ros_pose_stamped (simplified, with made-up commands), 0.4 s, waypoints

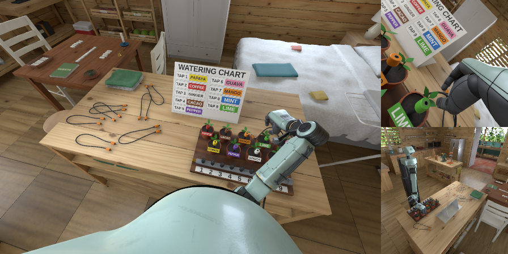R 659 -255 928, 28 -5 -96, 89 39 24, 11, tips 19 35 148, 21 77 150, 8 52 90, -13 48 80. Base. Camera 102 18 1548, 59 15 -79, 25 -97 0
pose: {position: {x: 0.6595, y: -0.2554, z: 0.9283}, orientation: {x: 0.550, y: 0.823, z: 0.057, w: 0.132}}
gripper: {position: 0.0105}
thumb: {thumb_x: 0.0194, thumb_y: 0.0351, thumb_z: 0.1484}
index: {index_x: 0.0211, index_y: 0.0771, index_z: 0.1501}
middle: {middle_x: 0.0077, middle_y: 0.0524, middle_z: 0.0901}
ring: {ring_x: -0.0133, ring_y: 0.0481, ring_z: 0.0802}
base: {forward: 0.0000, left: 0.0000, turn_left: 0.000}

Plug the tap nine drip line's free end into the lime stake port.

pose: {position: {x: 0.6584, y: -0.2549, z: 0.9316}, orientation: {x: 0.550, y: 0.822, z: 0.057, w: 0.133}}
gripper: {position: 0.0003}
thumb: {thumb_x: 0.0196, thumb_y: 0.0418, thumb_z: 0.1484}
index: {index_x: 0.0217, index_y: 0.0688, index_z: 0.1502}
middle: {middle_x: 0.0082, middle_y: 0.0523, middle_z: 0.0897}
ring: {ring_x: -0.0133, ring_y: 0.0483, ring_z: 0.0805}
base: {forward: 0.0001, left: 0.0000, turn_left: 0.000}
